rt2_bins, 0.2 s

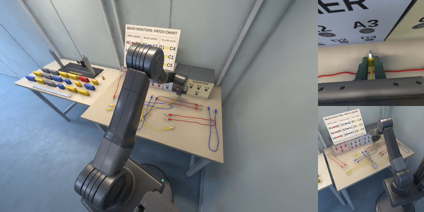R 86 -712 899, 10 -40 -91, -97 -24 0, 13. Base. Head -57 50. Camera -129 -69 1531, 35 -54 -77, -84 -54 0

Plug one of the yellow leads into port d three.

0 129 121 127 128 128 128 255 128 128 128 128 128
